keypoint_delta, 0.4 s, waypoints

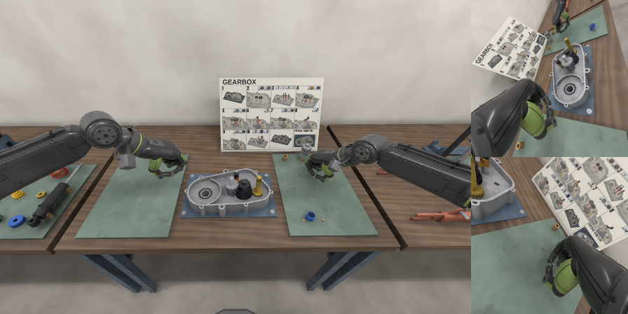R 285 517 447, 2 100 -3, -50 3 86, 0, tips 17 35 106, 19 55 108, 7 44 67, -10 41 60, -22 41 54. L -187 423 375, 0 100 -1, -81 0 -58, 0, tips 18 -35 106, 19 -56 108, 6 -44 68, -10 -41 61, -21 -41 55. Base. Head 0 43. Camera 542, 0 68 73, 100 0 0

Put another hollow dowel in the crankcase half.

R498496500500500500500500500t501503499i500496498m500500499r499501499l501500499 L500500500t500498499i501503499m500500500r500500499l500500500 B500500500 E501500
